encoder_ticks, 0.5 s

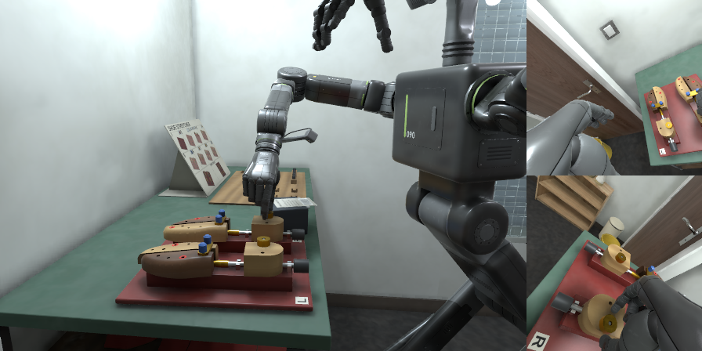R joints 104 28 -115 102 91 -33 7, 455 4 103, 1 -1 -100, 38 92 -1, 20, tips 14 22 124, 15 71 125, 6 44 74, -10 40 66, -22 40 59. L joints 135 55 -80 116 98 -105 67, 358 225 445, 0 0 -100, -100 -10 0, 96, tips 15 12 123, 21 -106 124, 4 -106 125, -13 -107 122, -28 -104 102. Torso joints 295. Base. Camera 589 769 361, -15 -96 -22, -99 16 0
3227,2362,743,3209,3087,1674,2124,20,14,22,124,15,71,125,6,44,74,-10,40,66,-22,40,59,3589,2676,1137,3369,3169,856,2805,96,15,12,123,21,-106,124,4,-106,125,-13,-107,122,-28,-104,102,295,0,0,2048

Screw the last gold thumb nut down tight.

3024,2299,1016,2949,3382,1284,1314,20,14,22,124,15,71,125,6,43,74,-10,40,66,-21,40,59,3584,2680,1135,3374,3166,859,2806,96,15,12,123,21,-106,124,4,-106,125,-13,-107,122,-28,-104,102,298,0,0,2048
